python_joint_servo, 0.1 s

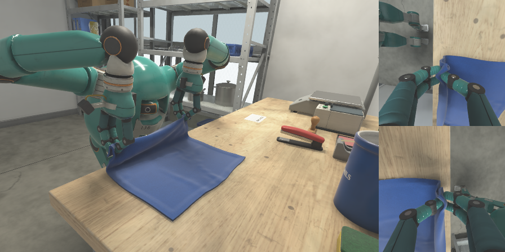R joints 110 103 -65 105 -69 104 32, 430 -403 959, -12 0 -99, -99 0 12, 0, tips 0 -6 142, 12 10 146, -12 10 145. L joints 140 19 -75 67 -65 98 81, 437 -144 984, -11 0 -99, 99 0 -11, 0, tips 0 6 142, 12 -9 145, -12 -9 145. Torso joints 354. Camera 830 -675 1191, -54 77 -34, 80 59 7
right.servo_j([1.922, 1.793, -1.141, 1.838, -1.208, 1.822, 0.555])
right.gripper.move(0.000)
right.move_thumb(0.000, -0.006, 0.142)
right.move_index(0.012, 0.010, 0.146)
right.move_middle(-0.012, 0.010, 0.145)
left.servo_j([2.446, 0.336, -1.314, 1.174, -1.141, 1.711, 1.413])
left.gripper.move(0.000)
left.move_thumb(0.000, 0.006, 0.142)
left.move_index(0.012, -0.009, 0.145)
left.move_middle(-0.012, -0.009, 0.145)
torso.move(0.354)

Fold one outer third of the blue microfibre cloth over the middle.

right.servo_j([1.922, 1.748, -1.147, 1.786, -1.207, 1.862, 0.550])
right.move_thumb(0.000, 0.015, 0.130)
right.move_index(0.012, -0.010, 0.136)
right.move_middle(-0.012, -0.009, 0.136)
left.servo_j([2.431, 0.307, -1.315, 1.072, -1.129, 1.742, 1.345])
left.move_thumb(0.000, -0.014, 0.131)
left.move_index(0.012, 0.007, 0.136)
left.move_middle(-0.012, 0.009, 0.136)
